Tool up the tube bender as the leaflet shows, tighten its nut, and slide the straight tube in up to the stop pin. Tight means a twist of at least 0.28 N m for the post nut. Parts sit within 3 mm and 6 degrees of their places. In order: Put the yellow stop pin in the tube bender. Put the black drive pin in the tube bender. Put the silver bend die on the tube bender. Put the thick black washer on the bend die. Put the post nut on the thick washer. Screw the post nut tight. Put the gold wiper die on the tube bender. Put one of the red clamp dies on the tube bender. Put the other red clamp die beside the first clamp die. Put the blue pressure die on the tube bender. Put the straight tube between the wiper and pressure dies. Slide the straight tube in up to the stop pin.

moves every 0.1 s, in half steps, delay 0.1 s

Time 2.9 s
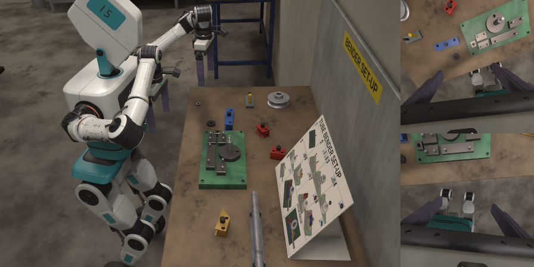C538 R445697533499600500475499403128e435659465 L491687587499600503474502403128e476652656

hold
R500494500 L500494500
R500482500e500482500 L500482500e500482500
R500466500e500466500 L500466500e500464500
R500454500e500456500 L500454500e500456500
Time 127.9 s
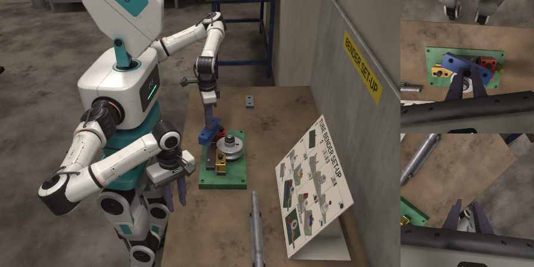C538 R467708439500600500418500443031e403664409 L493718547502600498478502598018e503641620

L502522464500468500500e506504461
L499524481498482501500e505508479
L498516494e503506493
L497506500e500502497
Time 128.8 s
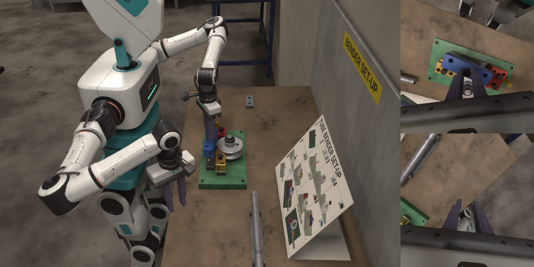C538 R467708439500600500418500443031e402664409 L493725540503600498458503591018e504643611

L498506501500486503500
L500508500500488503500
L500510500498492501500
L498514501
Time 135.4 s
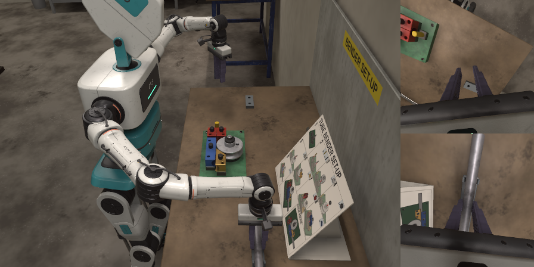C538 R530752436499600500400499503024e457675427 L505712631503600499448503586030e455663679

R500452500
R501464502
R501478502
hold
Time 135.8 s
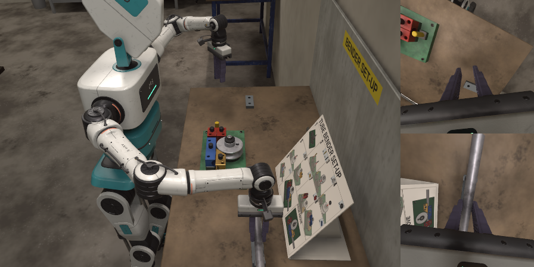C538 R530743436499600500400499503024e456671426 L505712631503600499448503586030e455663679

hold
hold
R483500510
R464500521
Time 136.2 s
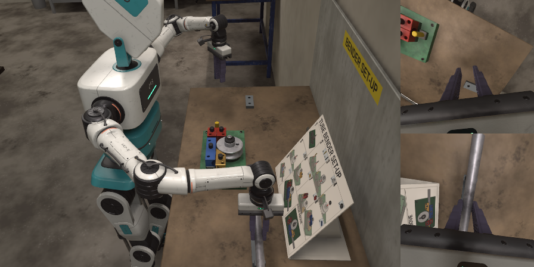C538 R530742436499600500400499503024e456671426 L505712631503600499448503586030e455663679

R438500530
R417502542503500500500
R407502549
R404498552
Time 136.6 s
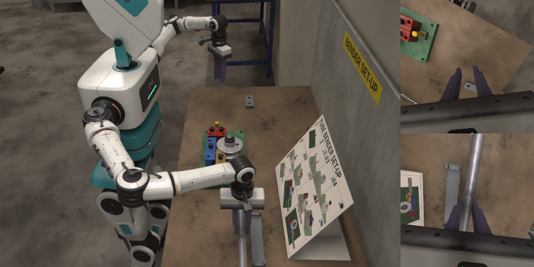C538 R515743444500600500400500503024e446671419 L505712631503600498448503586030e455663679

R404500552e445492475
R409502555
R434500559
R463500561502500503500
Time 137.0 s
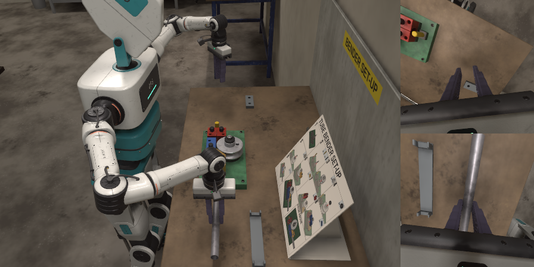C538 R496743456500600500400500503024e433670414 L505712631503600498448503586030e455663679

R486498549
R497498534
R503496518
hold
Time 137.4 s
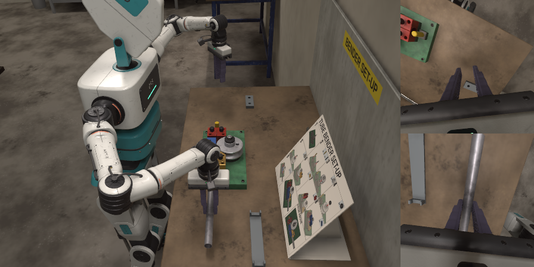C538 R493743465499600500400499503024e435670414 L505712631503600499448503586030e455663679

hold
R500498500
hold
R508500501500502500500
R515500504
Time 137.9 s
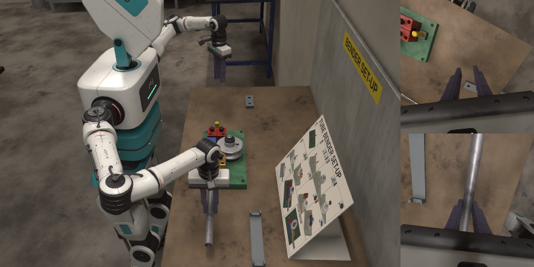C538 R493743465499600500400499503024e436670415 L505712631503600499448503586030e455663679

R513500511500502500500
R507498517
R505498521
R505500524
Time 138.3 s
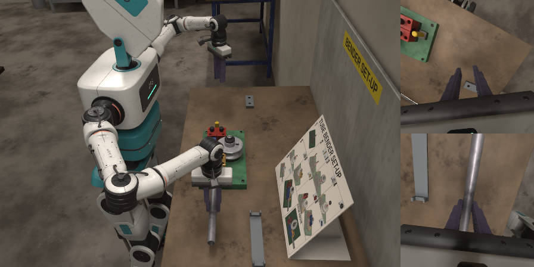C538 R496743468499600500400499504024e439671416 L505712631503600499448503586030e455663679

R503500535
R503500545
R503498552
R501496553500500500500e540498525
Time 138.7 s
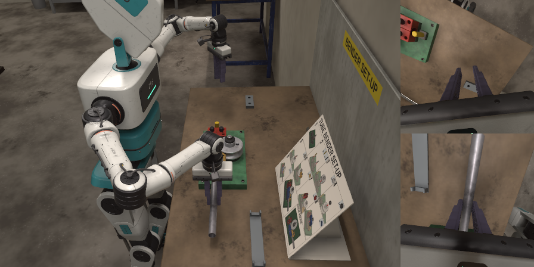C538 R496743476499600500400499504024e444671418 L505712631503600499448503586030e455663679

R501496553e537494525
R501498553
R502500555
R500500554
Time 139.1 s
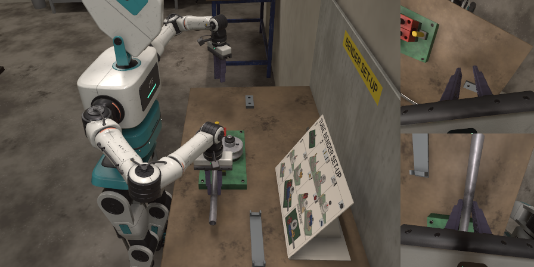C538 R497743488499600500400499504024e453671424 L505712631503600499448503586030e455662679

R500498554
R500500552
R499498540
R499498526
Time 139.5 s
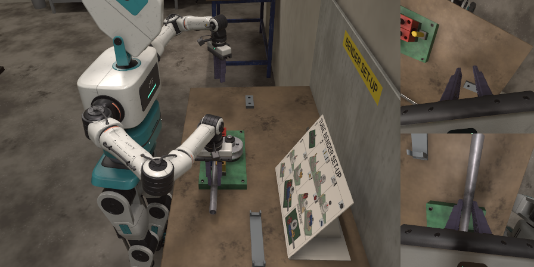C538 R497743499499600500400499504024e460672430 L505712631503600499448503586030e455662679

R499498513500498500500
hold
hold
R501494512 L500494500
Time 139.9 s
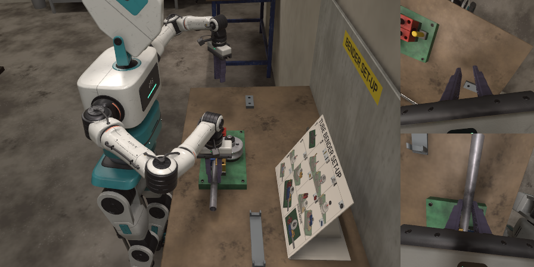C538 R497743502499600500400499504024e463672433 L505712631503600499448503586030e455662679

R502494523
R503494525
R504496522
R502496520503500500500
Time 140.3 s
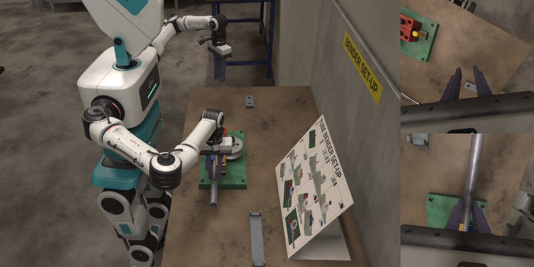C538 R497743506499600499400499503024e465672435 L505711631503600498448503586030e455662679

R502498520
R502496520
R503498518500500500515
R501498509500500500512
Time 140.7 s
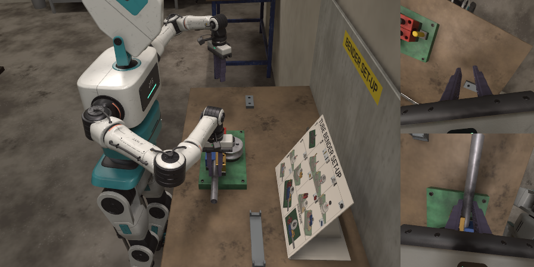C538 R498743510498600500400498503024e468673439 L505711631503600499448503586030e455662679

hold
hold
R500502497
R500502483
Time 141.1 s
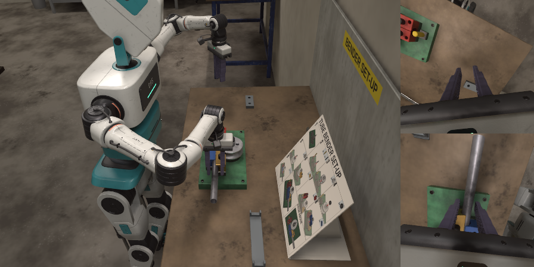C538 R498742511498600500400498503036e469673440 L505711631503600499448503586030e455662679

R498500462
R497500438
R497500421
R496500419 L500500500
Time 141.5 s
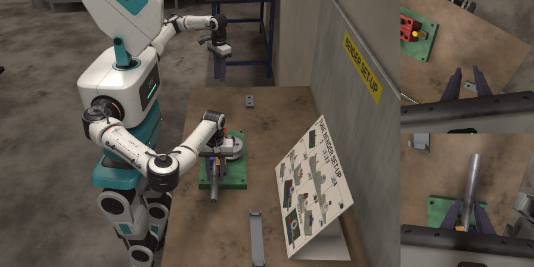C538 R498742501498600500400498503036e464672434 L505711631503600498448503586030e455662679

R494498430
R495498449
R498500467
R498500484
